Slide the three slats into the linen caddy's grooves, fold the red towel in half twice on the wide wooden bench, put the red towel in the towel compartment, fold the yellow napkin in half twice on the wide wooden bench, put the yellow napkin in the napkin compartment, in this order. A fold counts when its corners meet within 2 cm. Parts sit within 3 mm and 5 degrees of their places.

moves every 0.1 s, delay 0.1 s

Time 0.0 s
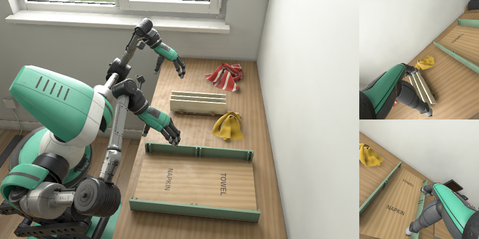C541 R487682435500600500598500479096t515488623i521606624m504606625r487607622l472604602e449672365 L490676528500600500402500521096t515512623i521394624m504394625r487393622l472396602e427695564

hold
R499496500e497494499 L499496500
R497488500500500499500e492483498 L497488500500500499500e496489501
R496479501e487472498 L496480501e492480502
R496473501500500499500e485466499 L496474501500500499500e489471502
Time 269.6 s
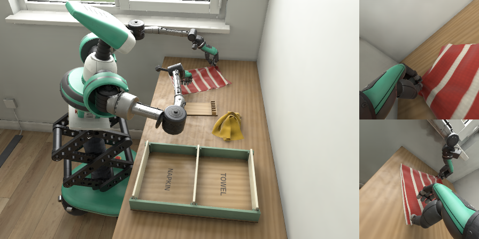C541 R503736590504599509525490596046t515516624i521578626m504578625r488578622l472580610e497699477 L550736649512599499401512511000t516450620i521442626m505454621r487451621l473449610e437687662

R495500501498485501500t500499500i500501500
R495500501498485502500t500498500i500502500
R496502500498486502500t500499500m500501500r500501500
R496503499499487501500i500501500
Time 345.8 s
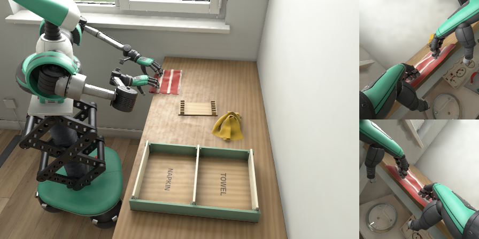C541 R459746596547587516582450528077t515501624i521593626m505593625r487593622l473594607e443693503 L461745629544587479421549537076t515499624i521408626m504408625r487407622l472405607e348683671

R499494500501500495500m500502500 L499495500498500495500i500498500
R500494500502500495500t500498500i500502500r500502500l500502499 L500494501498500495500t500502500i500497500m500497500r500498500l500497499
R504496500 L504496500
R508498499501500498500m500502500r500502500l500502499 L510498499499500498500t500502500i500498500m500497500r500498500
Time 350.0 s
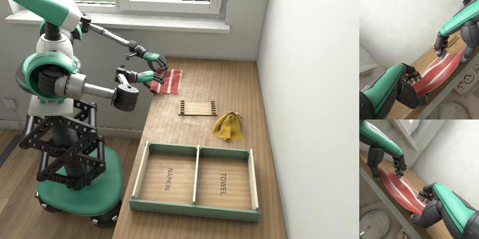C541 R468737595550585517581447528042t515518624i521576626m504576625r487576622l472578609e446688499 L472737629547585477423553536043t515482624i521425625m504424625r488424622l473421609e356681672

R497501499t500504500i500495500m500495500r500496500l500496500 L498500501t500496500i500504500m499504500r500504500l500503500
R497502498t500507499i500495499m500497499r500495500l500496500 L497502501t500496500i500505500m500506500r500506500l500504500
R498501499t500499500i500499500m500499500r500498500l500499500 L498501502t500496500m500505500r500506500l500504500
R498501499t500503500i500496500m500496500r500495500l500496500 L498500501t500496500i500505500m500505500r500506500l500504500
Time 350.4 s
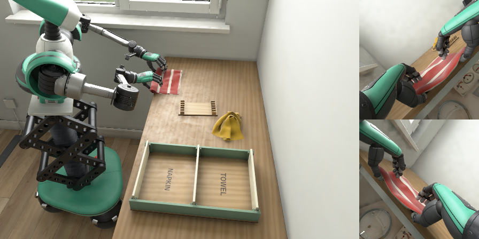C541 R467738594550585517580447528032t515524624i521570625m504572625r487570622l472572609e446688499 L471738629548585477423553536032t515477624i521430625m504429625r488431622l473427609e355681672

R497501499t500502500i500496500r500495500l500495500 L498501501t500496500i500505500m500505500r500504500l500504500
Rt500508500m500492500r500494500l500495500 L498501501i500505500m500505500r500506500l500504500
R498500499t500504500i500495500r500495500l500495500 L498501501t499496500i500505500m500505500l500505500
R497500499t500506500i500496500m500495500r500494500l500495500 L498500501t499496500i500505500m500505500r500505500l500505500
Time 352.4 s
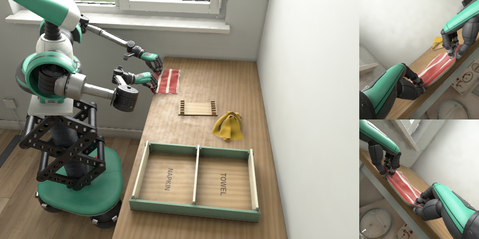C541 R465739593550585518580447528000t515537625i522551626m504552626r487547621l472549609e446689499 L469738630548585477423553536000t517463626i522448626m509448626r487453621l472451610e352682671

hold
Rt505543476
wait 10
R501498499 L501497500501500501500
R503494499 L502493500
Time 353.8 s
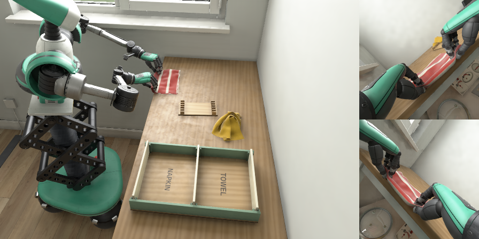C541 R465738593550585517580447528000t516537625i522551626m506552627r487547621l472549609e446689499 L469738630547585478423552536000t517463626i522448626m509448626r487453621l472451610e353681672

R505488499499500501500 L505487499
R506482499499500502500e505488496 L507483498500500501500
R508477499499500502500 L510478498501500502500
R509475498499500502500 L511475498501500503500
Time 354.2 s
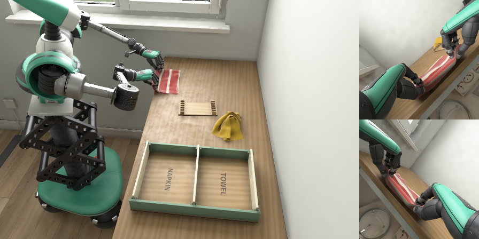C541 R468730593547587516582450528000t516537625i522551626m506552627r487547621l472549609e447685497 L473730630545587479422550537000t517463626i522448626m509448626r487453621l472451610e356675673

R511473498500500502500 L510473499501500502500
R511473499500500502500e504484494 L510473499501500502500
R510473499499500502500 L510474499501500503500
R510474498499500502500 L510474499501500502500
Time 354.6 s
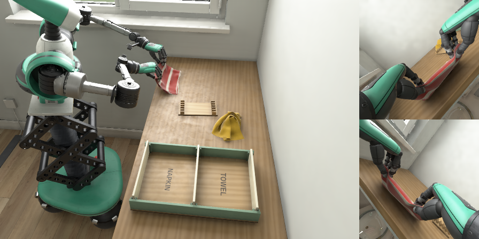C541 R472720592545588516583452528000t516537625i522551626m506552627r487547621l472549609e449679495 L477720629542588480420547538000t517463626i522448626m509448626r487453621l472451610e360669673

R510475498499500503500 L510475498501500502500
R510474499 L511474498501500502500
R510474499499500502500e503484497 L511474499501500502500
R510474498499500503500 L510475499501500502500
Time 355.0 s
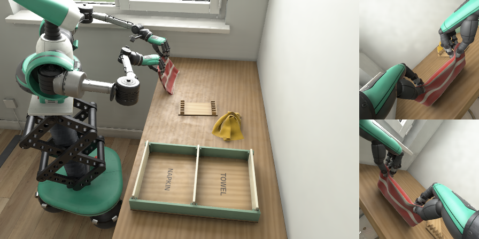C541 R477708592541590514585456529000t516537625i522551626m506552627r487547621l472549609e450673493 L482708629539590481418544538000t517463626i522448626m509448626r487453621l472451610e363667673

R510474496499499502500 L510475497501499502500
R510476494499498502500 L509475495501499502500
R508477489500497501500 L505477490501498501500
R507478484500497501500 L502479486501496501500
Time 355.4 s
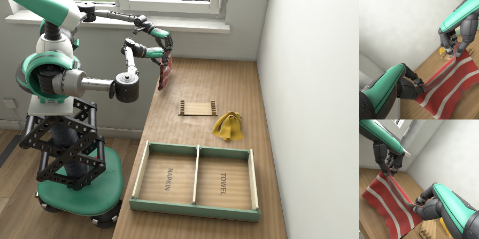C541 R481699589539591515585459532000t516537625i522551626m506552627r487547621l472549609e451668489 L485699627537591483417541537000t517463626i522448626m509448626r487453621l472451610e367665673

R504480481500495500500e498489475 L499481482501495500500
R503482480500494500500 L498482480500494500500
R505483478500494500500 L497482479500494500500
R506483477500494500500 L497481478500494500500
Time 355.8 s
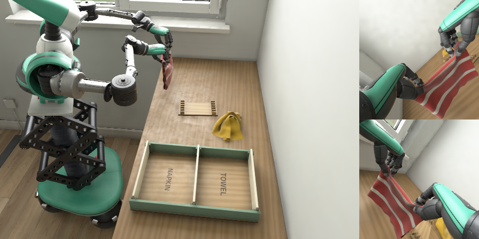C541 R483690580537591518582459539000t516537625i522551626m506552627r487547621l472549609e449665477 L484690617539591487414541529000t517463626i522448626m509448626r487453621l472451610e370663672

R505483477500494500500 L496483478500494500500
R504484477500494500500 L496483478500494500500
R504485477500494500500e489492472 L496485478500494500500
R505487477500493500500 L497487477500494500500
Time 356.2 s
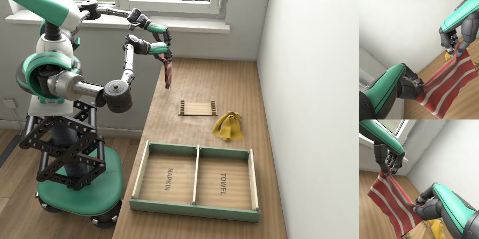C541 R485684571536591521579458546000t516537625i522551626m506552627r487547621l472549609e445662464 L483684609540591490411541522000t516463626i522448626m509448626r487453621l472451610e375661671

R506488477500493500500 L497489476500493500500
R507490476500493501500 L496490474501493500500
R506494475499493501500 L496493473501493500500
R506496475499492500500 L496496473500493500500
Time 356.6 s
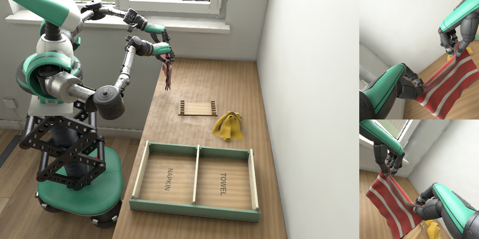C541 R487680561533591524574459554000t516537625i522551626m506552627r487547621l472549609e439661453 L481680598541591494410541513000t516463626i522448626m509448626r487453621l472451610e383660667

R506498477500493500500 L497498476500493500500
R505499481501494500500 L497499479500494500500
R503500487500496500500 L498499485
R502500492500498500500 L498500491500498500500
